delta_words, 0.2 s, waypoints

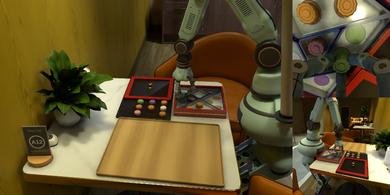R 157 737 1287, 0 100 0, -99 0 12, 26, tips 0 -21 147, 19 11 147, -17 10 146. Base. Camera 1538, -1 50 86, 100 2 0

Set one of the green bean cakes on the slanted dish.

R down 4 close 15t500504499i496496498m502499499 B500500500
